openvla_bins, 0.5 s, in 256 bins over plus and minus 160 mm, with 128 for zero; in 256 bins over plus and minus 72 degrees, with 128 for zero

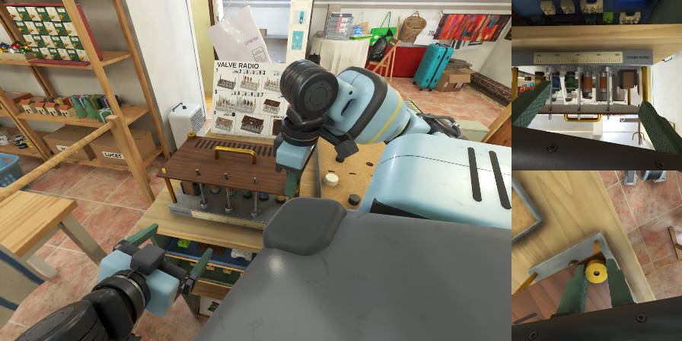R 80 33 461, 1 77 64, -45 57 -68, 24. L -148 140 412, 21 -21 96, -92 -37 12, 110. Base. Head -55 40. Camera 1326, 0 -77 -64

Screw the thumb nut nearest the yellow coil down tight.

128 128 128 128 134 133 1 128 128 128 128 128 128 255 128 128 128 128 128
